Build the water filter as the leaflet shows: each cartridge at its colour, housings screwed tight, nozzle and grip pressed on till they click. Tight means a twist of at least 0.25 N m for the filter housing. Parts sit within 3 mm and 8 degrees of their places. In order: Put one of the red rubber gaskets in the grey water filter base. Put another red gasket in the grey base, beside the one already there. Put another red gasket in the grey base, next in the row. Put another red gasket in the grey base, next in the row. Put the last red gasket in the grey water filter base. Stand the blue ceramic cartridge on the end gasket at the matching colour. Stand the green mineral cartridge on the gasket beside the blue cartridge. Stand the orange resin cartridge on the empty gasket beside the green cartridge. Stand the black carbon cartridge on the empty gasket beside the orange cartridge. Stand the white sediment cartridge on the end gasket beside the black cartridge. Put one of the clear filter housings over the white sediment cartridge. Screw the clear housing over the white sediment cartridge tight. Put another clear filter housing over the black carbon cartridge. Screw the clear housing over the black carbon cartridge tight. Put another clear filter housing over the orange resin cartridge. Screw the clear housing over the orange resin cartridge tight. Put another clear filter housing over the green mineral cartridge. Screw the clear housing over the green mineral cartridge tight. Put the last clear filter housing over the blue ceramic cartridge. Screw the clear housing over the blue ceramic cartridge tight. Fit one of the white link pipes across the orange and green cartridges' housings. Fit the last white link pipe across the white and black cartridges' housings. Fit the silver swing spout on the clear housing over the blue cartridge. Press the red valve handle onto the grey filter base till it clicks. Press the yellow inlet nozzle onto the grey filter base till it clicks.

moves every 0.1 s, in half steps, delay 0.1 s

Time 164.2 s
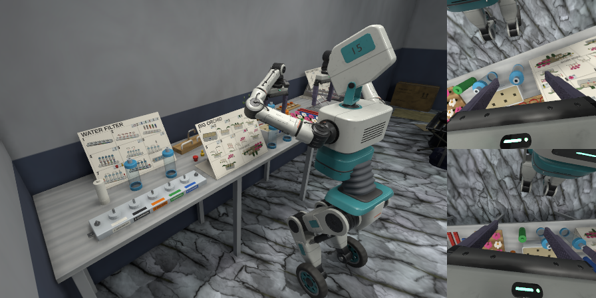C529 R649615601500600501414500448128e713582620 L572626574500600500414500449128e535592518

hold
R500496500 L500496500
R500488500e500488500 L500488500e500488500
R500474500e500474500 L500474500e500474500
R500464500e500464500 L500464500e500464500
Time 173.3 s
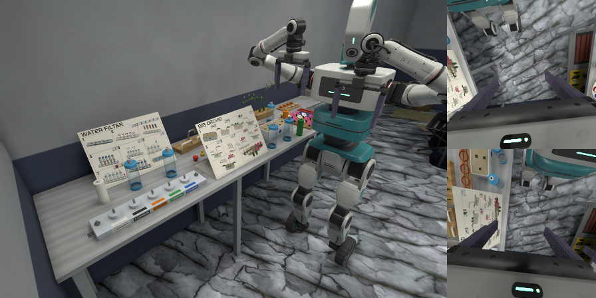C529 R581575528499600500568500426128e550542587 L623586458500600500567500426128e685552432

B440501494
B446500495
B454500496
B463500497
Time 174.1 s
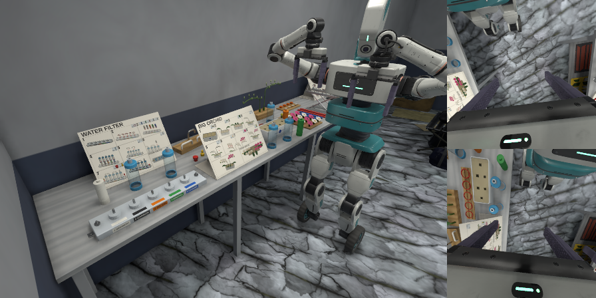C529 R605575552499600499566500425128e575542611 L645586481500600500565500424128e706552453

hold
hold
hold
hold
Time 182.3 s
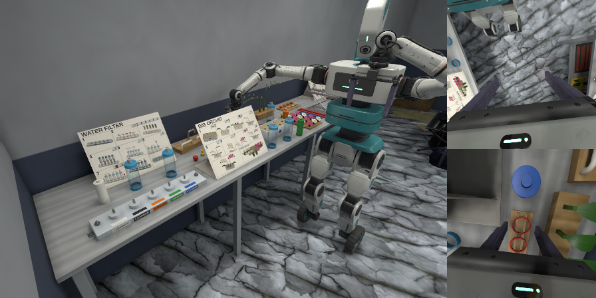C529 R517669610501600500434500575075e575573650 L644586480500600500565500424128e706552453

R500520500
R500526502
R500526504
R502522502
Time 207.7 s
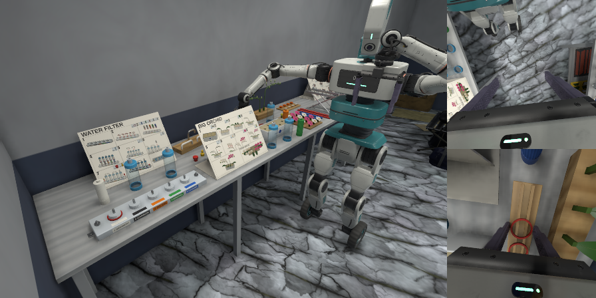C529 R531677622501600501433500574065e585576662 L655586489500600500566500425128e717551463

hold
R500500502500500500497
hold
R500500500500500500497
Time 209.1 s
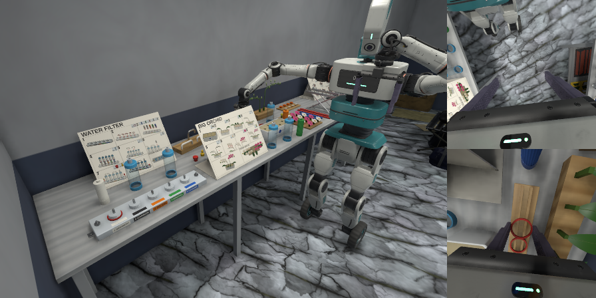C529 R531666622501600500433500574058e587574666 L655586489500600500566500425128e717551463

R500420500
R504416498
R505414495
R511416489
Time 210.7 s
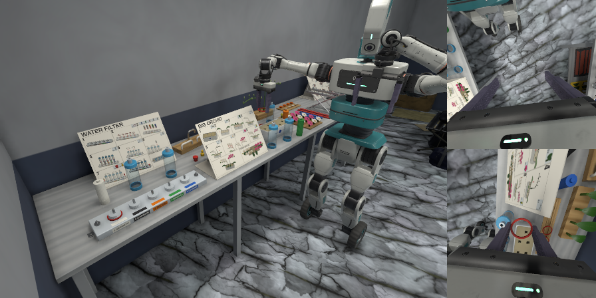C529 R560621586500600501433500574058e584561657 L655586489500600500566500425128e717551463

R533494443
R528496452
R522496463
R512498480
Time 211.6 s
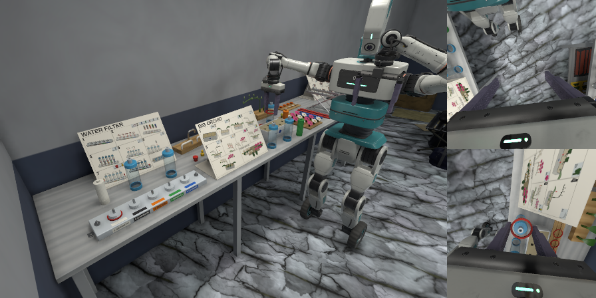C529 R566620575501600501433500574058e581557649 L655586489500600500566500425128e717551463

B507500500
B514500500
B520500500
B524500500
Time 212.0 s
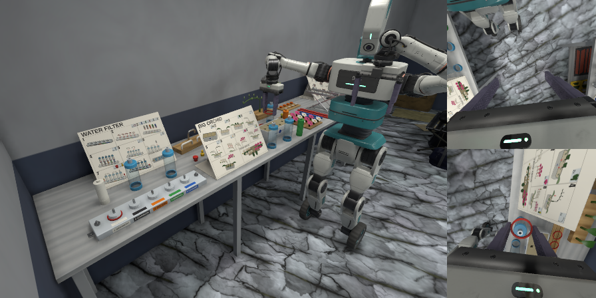C529 R562620571501600500433500574058e577557645 L651586486500600500566500425128e713551459

B529500500
B534500500
B539500500
B544500500
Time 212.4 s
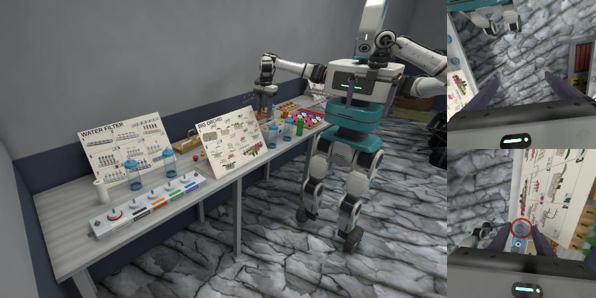C529 R551620561501600500433500574058e566557635 L640586476500600500566500425128e702551449

B548500500
B552500500
B555500500
B559500500
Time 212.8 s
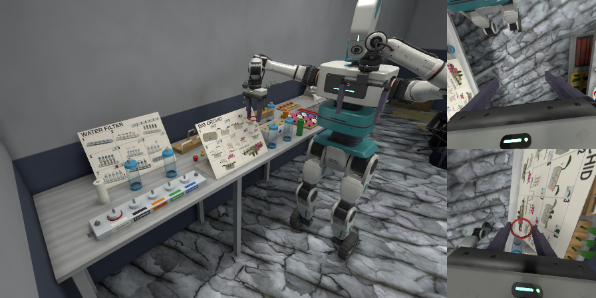C529 R534620546501600500433500574058e549557620 L622586461500600500566500425128e684551434

B562500500
B565500500
B567500500
B569500500
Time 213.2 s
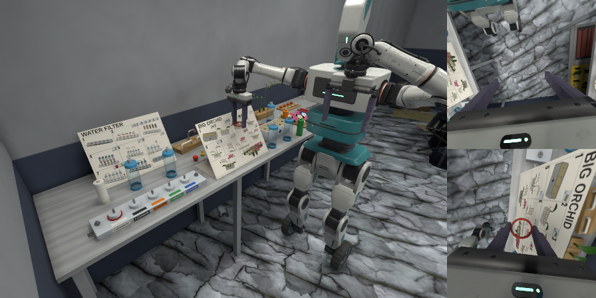C529 R512620527501600501433500574058e527557601 L601586441500600500566500425128e663551415

B570500500
B571500500
B572500500
B572500500
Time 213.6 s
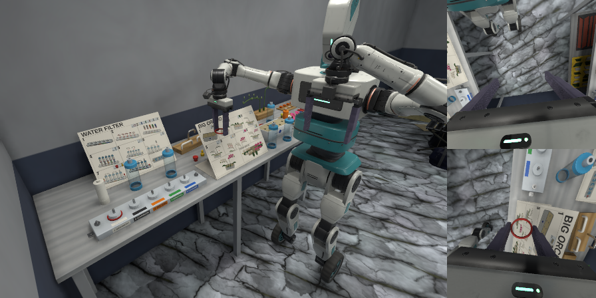C529 R489620506501600501433500574058e503557580 L577586420500600500566500425128e639551394

B572500500
B571500500
B570500500
B569500500
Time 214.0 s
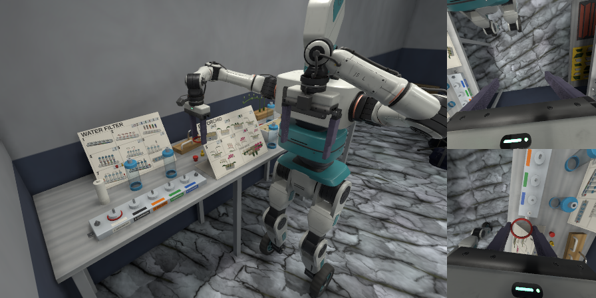C529 R465620485501600501433500574058e479557558 L553586399500600500566500425128e615551372

B567500500
B565500500
B562500500
B559500500
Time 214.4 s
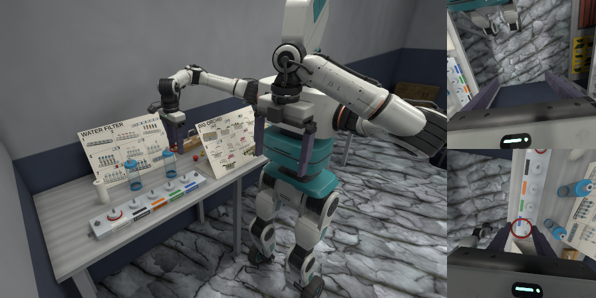C529 R443620465501600501433500574058e457557539 L531586380500600500566500425128e593551353

B556500500
B553500500
B549500500
B544500501
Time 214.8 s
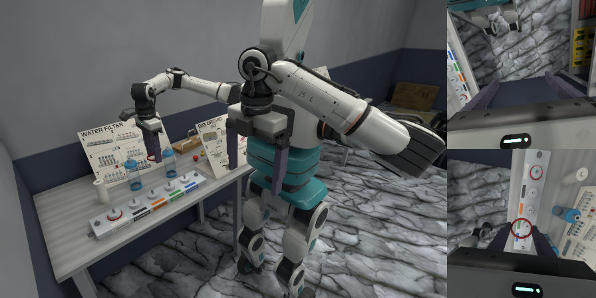C529 R425620449501600501433500574058e440557523 L513586364500600500566500425128e575551337

B539500501
B534500500
B530500499
B525500500
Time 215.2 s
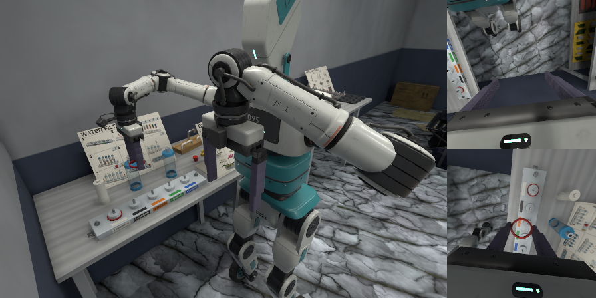C529 R413620439501600501433500574058e428557513 L501586353500600500566500425128e563551327

B520500500
B514500500
B508500500
hold
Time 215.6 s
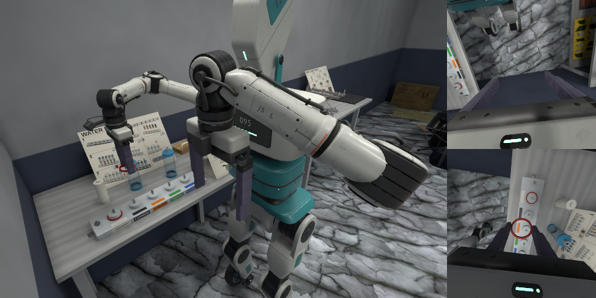C529 R408620434501600501433500574058e423557508 L496586349500600500566500425128e558551322

hold
hold
hold
hold
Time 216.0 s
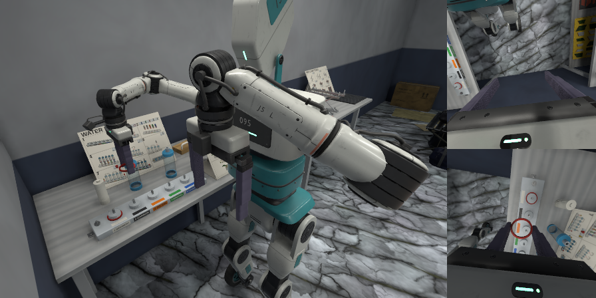C529 R408620434501600501433500574058e423557508 L496586349500600500566500425128e558551322

R497518504
R491536511
R488550518
R484558518
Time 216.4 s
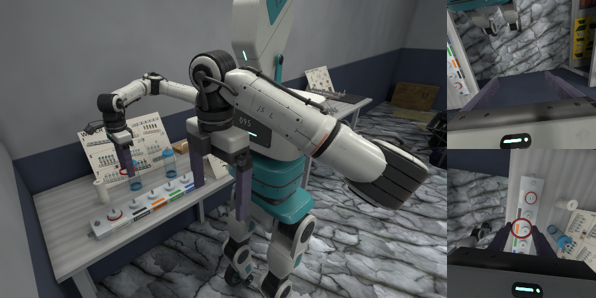C529 R406627436501600501433500574058e423560510 L496586349500600500566500425128e558551322

R484568520
R482576520
R486582518
R490584515
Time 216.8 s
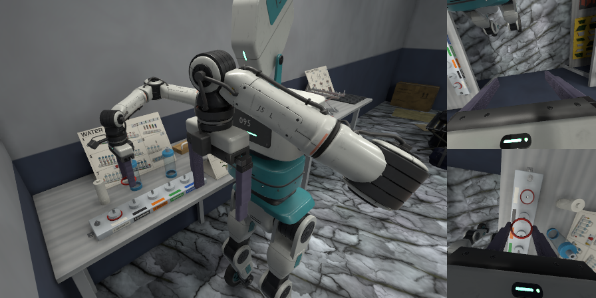C529 R403644441501600501433500574058e423566513 L496586349500600500566500425128e558551322

R493580509e498516498
R497574504
R498562502
R500552500
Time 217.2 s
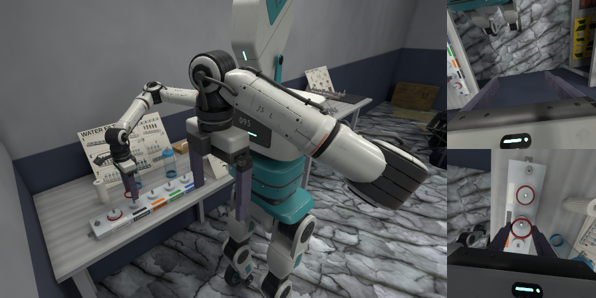C529 R402660442501600501433500574058e422570511 L496586349500600500566500425128e558551322

R500540500
R502528500
R502514500
R500504500
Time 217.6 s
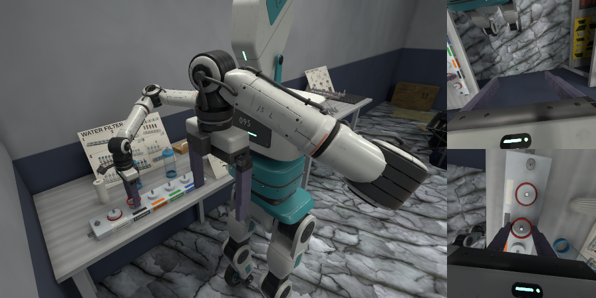C529 R402667442501600501433500574058e421573510 L496586349500600500566500425128e558551322

hold
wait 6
R498504498
R498510498
R500512498
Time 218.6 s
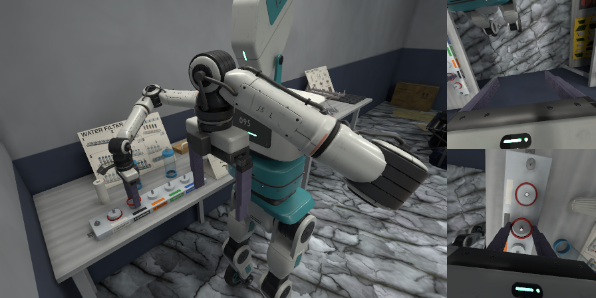C529 R402668442501600500433500574058e421573509 L496586349500600500566500425128e558551322

R500512500
R500512500
R500510500
R500506500
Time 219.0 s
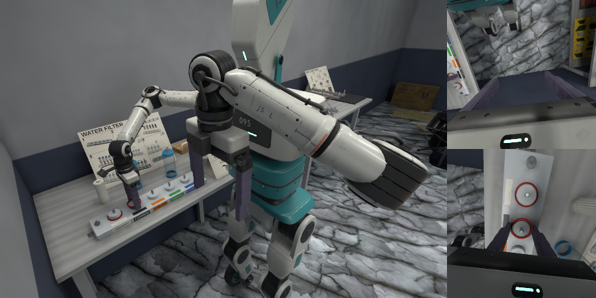C529 R402670442501600501433500574058e421574509 L496586349500600500566500425128e558551322

hold
hold
R500500500500500500516
hold
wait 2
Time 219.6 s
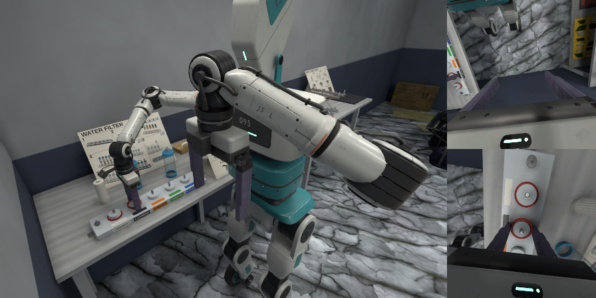C529 R402671442501600501433500574058e421574509 L496586349500600500566500425128e558551322

hold
hold
hold
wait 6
R500482500
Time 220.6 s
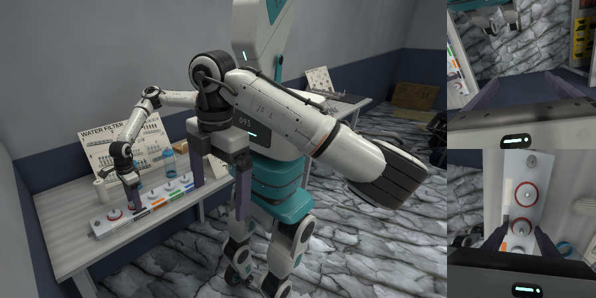C529 R402671442501600501433500574074e421574509 L496586349500600500566500425128e558551322

R500462500
R500448500
R502440500
R502430498e505474509
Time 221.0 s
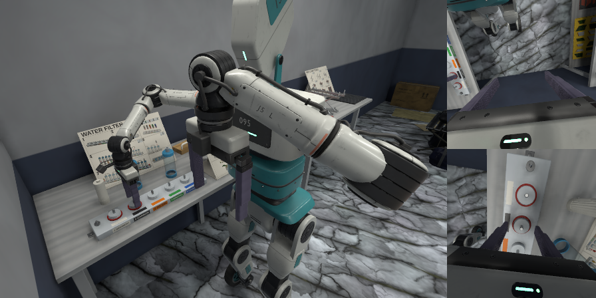C529 R402662442501600500433500574074e422571512 L496586349500600500566500425128e558551322

R501420496
R503416494
R507418489
R514422484
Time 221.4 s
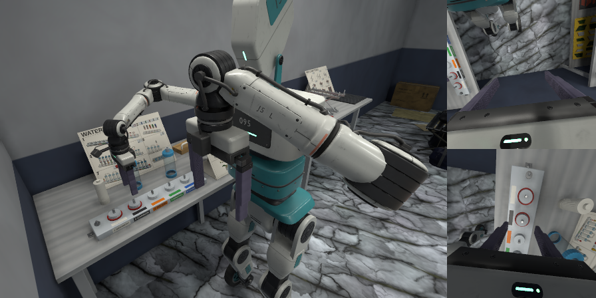C529 R403644441501600500433500574074e423566513 L496586349500600500566500425128e558552322

R519426477
R521434475
R523444475e497472478
R519456477
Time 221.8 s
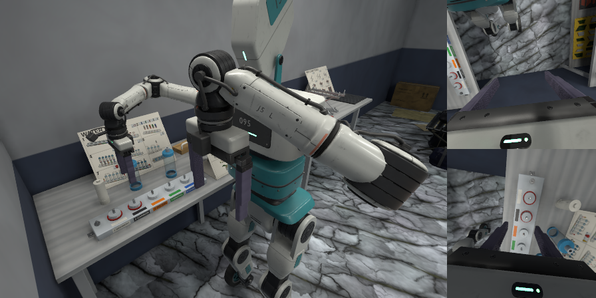C529 R407628436501600500433500574074e422560509 L496586349500600500566500425128e558551322

R516468482
R509484489
hold
R500498500
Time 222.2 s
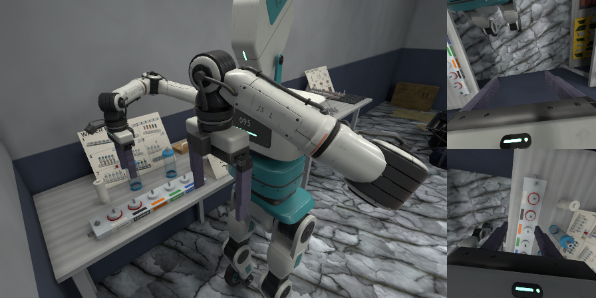C529 R410623432501600501433500574074e422558507 L496586349500600500566500425128e558551322

hold
hold
B497500500
B493500500
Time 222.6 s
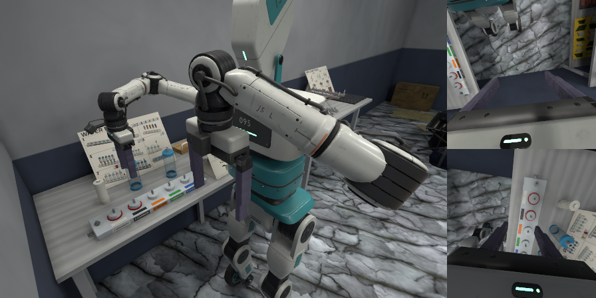C529 R410622433501600501433500574074e423558507 L496586349500600500566500425128e559551323

R500500502 B487500500
B482500500
B477500500
B473500500
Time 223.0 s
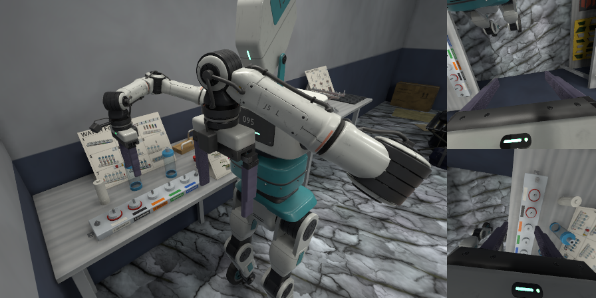C529 R414622437501600501433500574074e428558512 L501586353500600500566500425128e564551328

B468500500
B464500500
B460500500
B456500500
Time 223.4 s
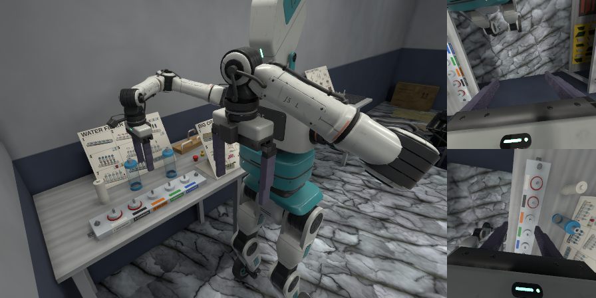C529 R425622447501600501433500574074e440558523 L512586363500600500566500425128e576551338

B451500500
B447500500
B444500501
B442500501
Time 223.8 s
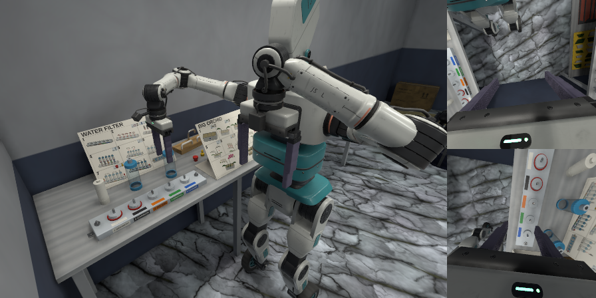C529 R442622462501600501433500574074e457558538 L529586378500600500566500425128e594551354

B439500500
B436500500
B433500500
B431500500
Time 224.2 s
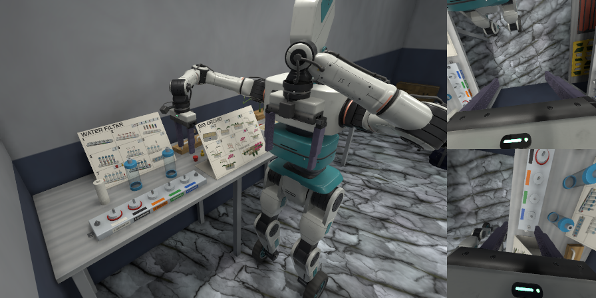C529 R463622480501600501433500574074e479558557 L550586396500600500566500425128e615551373

B430500500
B429500500
B428500500
B428500500
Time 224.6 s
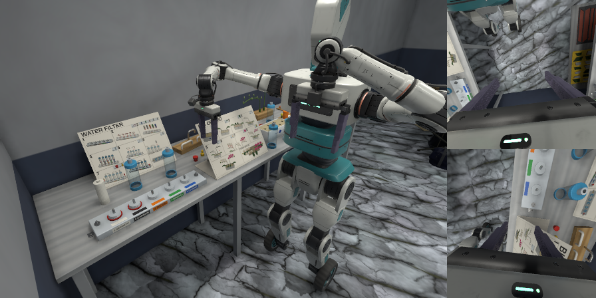C529 R487622501501600501433500574074e502558578 L574586417500600500566500425128e639551394

B428500501
B428500501
B428500500
B429500500
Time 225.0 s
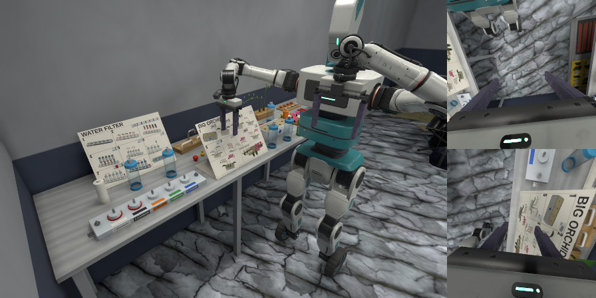C529 R511622522501600501433500574074e526558599 L598586439500600500566500425128e663551415

B430500500
B432500500
B434500500
B436500500
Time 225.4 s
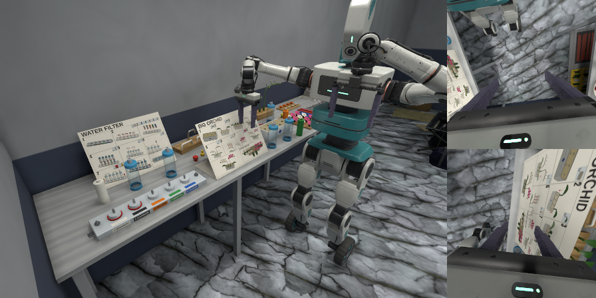C529 R534622543501600501433500574074e549558620 L621586460500600500566500425128e686551436

B438500500
B441500500
B445500500
B448500500
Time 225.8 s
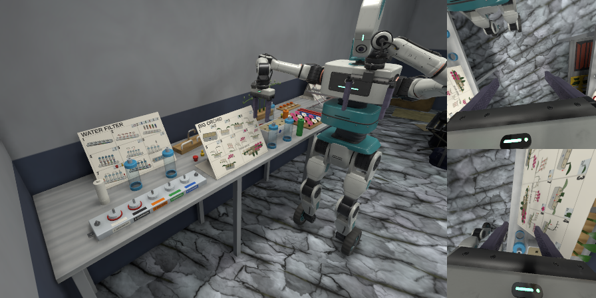C529 R555622561501600500433500574074e569558638 L642586478500600500566500425128e706551453

B452500501
B456500501
B460500500
B464500500
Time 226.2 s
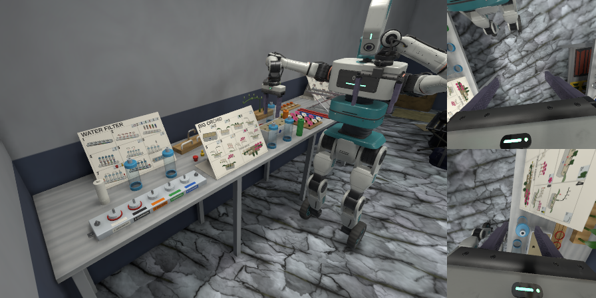C529 R570622575501600500433500574074e584558651 L658586492500600500567500425128e721551467

B468500500
B473500500
B478500500
B483500500
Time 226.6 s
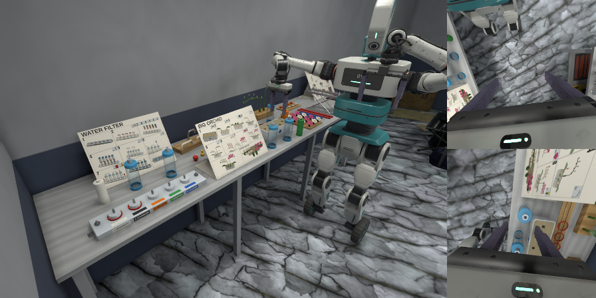C529 R580622584501600500433500574074e593558659 L668586501500600500567500425128e730551475

B488500500
B493500500
hold
hold
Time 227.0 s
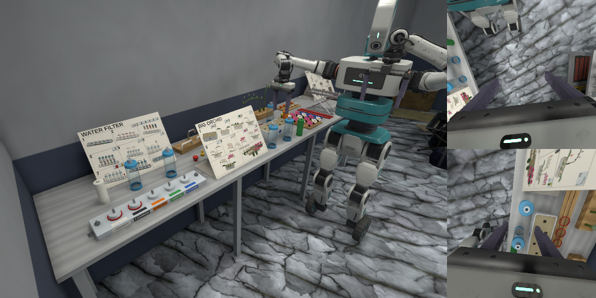C529 R584622587501600500433500574074e596558662 L671586504500600500567500425128e733551477

R488502516
R478504533
R470504548
R463506557
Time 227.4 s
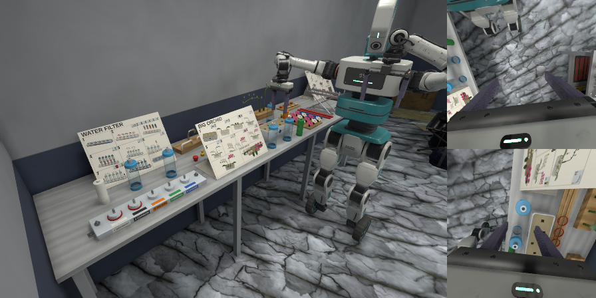C529 R580623592501600501433500574074e597560667 L671586504500600500567500425128e733551477

R456508564
R450512569
R446514571
R444516569
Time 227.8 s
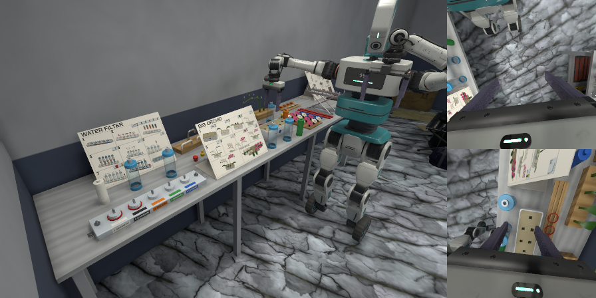C529 R570625606501600500433501574074e601565677 L671586504500600500567500425128e733551477

R444520567
R444522565
R443526563
R445532561
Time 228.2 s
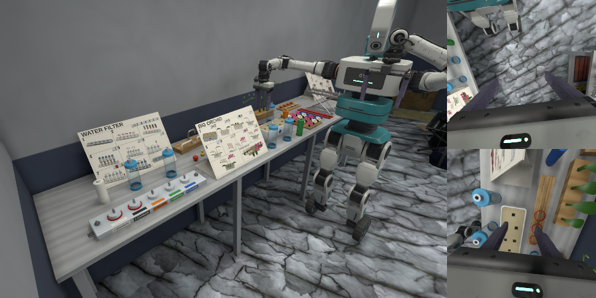C529 R557630621501600500433501574074e604568682 L671586504500600500567500425128e733551477

R449542557e505504507
R456556550
R466570536
R477582523
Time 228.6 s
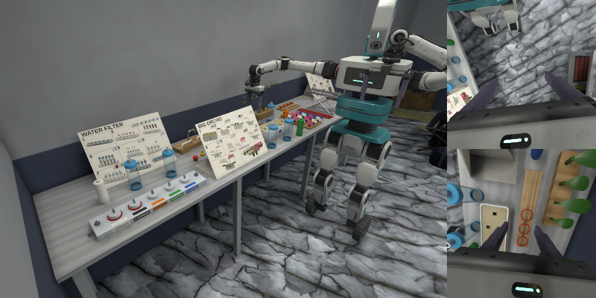C529 R547640633502600500433501574074e604570682 L671586504500600500567500425128e733551477

R489584511
R496578502
R500566500
R500556500
